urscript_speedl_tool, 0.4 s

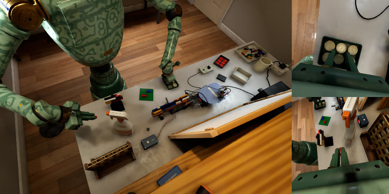R -225 639 253, 57 78 27, 41 1 -91, 5. L 214 834 614, 30 94 13, 39 0 -92, 32. Base. Camera 855, 4 87 50, 100 -5 0

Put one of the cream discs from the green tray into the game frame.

speedl(in_tool([-0.030, 0.198, -0.091, 0.03, 0.05, -0.04]), a=5) # right
rq_move(255) # right
speedl(in_tool([-0.013, -0.001, -0.005, 0.00, 0.00, 0.00]), a=5) # left
rq_move(180) # left
set_base([0.000, 0.000, 0.000])
